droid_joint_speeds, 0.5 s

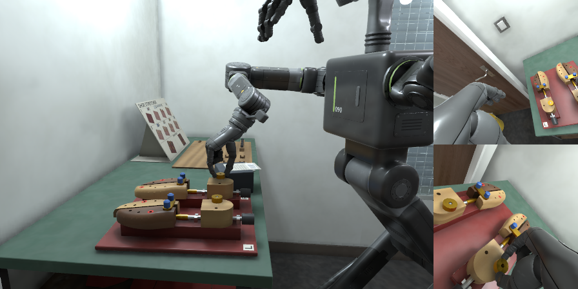R joints 97 20 -106 111 51 -75 96, 455 2 105, 0 1 -100, 100 9 0, 10, tips 14 29 124, 16 64 125, 6 45 63, -10 43 56, -22 41 50. L joints 135 56 -81 117 98 -104 67, 357 225 445, 0 0 -100, -100 -10 0, 96, tips 15 12 123, 21 -106 124, 4 -106 125, -13 -107 122, -28 -104 102. Torso joints 298. Base. Camera 589 769 361, -15 -96 -22, -99 16 0

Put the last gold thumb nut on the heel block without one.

[-0.09, -0.54, 0.11, -0.71, 0.64, -0.96, 1.42, 1.00, 0.002, 0.000, -0.001, 0.000, 0.000, 0.000, 0.000, 0.000, 0.000, 0.000, 0.000, 0.000, 0.000, 0.000, 0.000, 0.00, -0.01, 0.00, 0.00, 0.00, 0.00, 0.00, 0.00, 0.000, 0.000, 0.000, 0.000, 0.000, 0.000, 0.000, 0.000, 0.000, 0.000, 0.000, 0.000, 0.000, 0.000, 0.000, -0.001, 0.000, 0.000, 0.000]
